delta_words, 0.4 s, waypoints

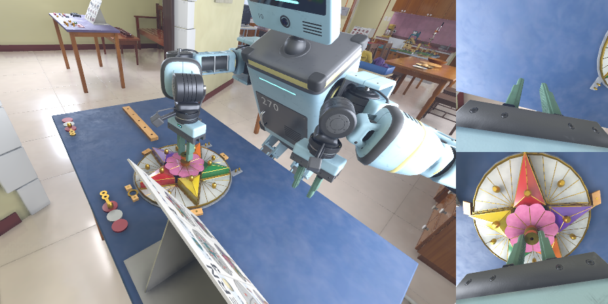R -74 418 546, 0 100 -1, -75 0 66, 26. L 255 388 417, 0 100 0, -71 0 71, 34. Base. Camera 495, 8 58 81, 99 -14 0

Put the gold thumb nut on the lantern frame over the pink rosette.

R down 5 away 1 cw 1 close 26 L right 0 B499500500
